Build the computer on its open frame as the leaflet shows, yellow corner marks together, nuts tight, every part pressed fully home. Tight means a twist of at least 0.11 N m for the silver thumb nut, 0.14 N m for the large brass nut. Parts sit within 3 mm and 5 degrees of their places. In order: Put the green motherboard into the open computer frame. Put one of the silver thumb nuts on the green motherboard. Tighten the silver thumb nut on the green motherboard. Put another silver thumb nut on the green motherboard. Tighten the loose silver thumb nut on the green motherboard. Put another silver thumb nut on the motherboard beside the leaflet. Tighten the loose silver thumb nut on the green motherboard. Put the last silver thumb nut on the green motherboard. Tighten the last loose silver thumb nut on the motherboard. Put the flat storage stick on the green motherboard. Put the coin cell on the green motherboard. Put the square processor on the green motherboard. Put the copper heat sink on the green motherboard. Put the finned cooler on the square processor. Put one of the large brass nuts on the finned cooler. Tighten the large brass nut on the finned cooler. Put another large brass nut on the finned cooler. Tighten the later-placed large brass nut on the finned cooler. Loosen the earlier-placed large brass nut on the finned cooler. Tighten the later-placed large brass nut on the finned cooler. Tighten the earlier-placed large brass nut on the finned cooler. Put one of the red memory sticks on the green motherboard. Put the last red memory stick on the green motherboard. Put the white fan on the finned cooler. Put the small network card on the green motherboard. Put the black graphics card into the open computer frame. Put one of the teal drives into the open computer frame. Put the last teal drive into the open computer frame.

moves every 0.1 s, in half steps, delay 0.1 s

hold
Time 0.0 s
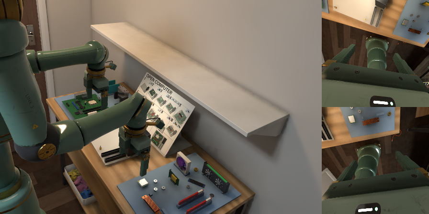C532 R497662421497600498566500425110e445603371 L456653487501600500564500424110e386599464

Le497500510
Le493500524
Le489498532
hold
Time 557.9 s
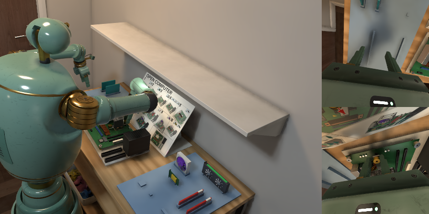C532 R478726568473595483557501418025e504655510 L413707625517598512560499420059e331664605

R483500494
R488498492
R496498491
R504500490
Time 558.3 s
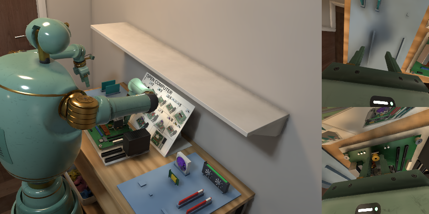C532 R475726567472595483557502418024e505655509 L412707625517598512560499420059e331664605

R509500490
R509500494
R509498501
R514498503
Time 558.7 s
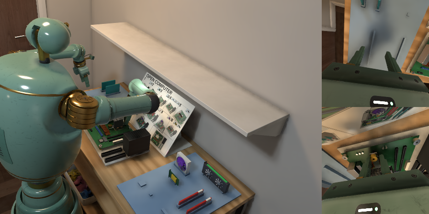C532 R476726566472594483556502418025e506655507 L412707625517598512560499420059e331664605

R517500504
R519500503
R517500504
R510500504
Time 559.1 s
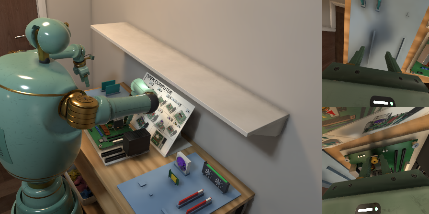C532 R479726567471594483556502417025e505655508 L412707625517598512560499420059e331664605

R500500506
R495500509
R491498510
R491498506
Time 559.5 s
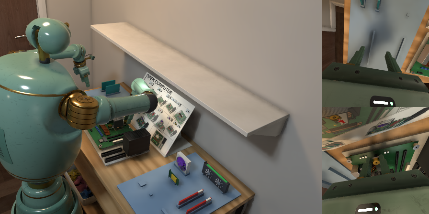C532 R479727569472594483556502417024e504655509 L413707625517598512560499420059e331664605

R491498499
R488498496
R483496494
R483496494
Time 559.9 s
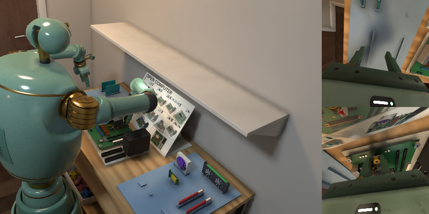C532 R478727568473595482557501418025e504655510 L413707625517598512560499420059e331664605

R484498493
R491498493
R497498493
R503500490
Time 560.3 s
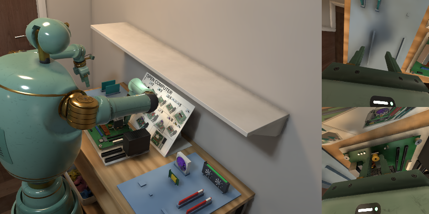C532 R476726567472595483557501418024e505655509 L412707625517598512560499420059e331664605

R506500487
R506500493
R508500499
R513498501
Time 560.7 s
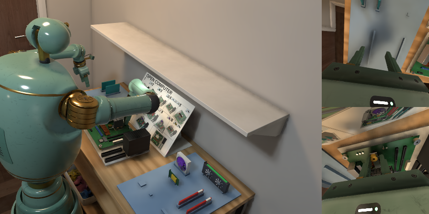C532 R476726566472594483557502418025e506655507 L412707625517598512560499420059e331664605

R517498504
R519498505
R519498503
R510500504
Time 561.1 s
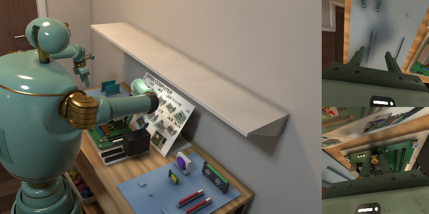C532 R479726567471594483556502417025e505655508 L412707625517598512560499420059e331664605

R505500507
R499498509
R493498509
R491498504
